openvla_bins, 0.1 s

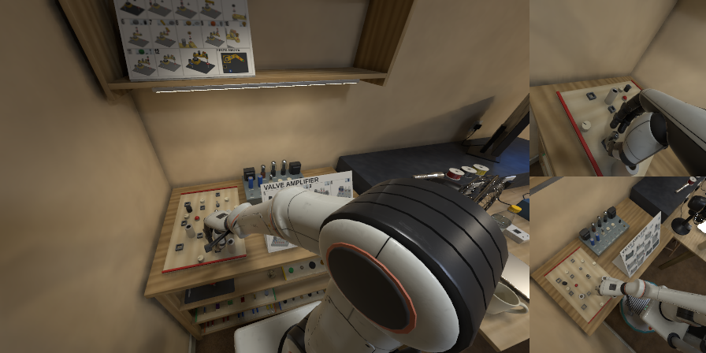R -200 271 727, -15 80 58, -66 -52 54, 27, tips 21 42 177, 34 90 179, 9 91 178, -14 57 94, -30 55 85. Base. Camera 1545, 0 -80 -61

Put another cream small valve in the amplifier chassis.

128 128 128 128 128 128 35 128 130 128 128 125 128 128 126 128 128 128 128 128 128 128 128 128 128
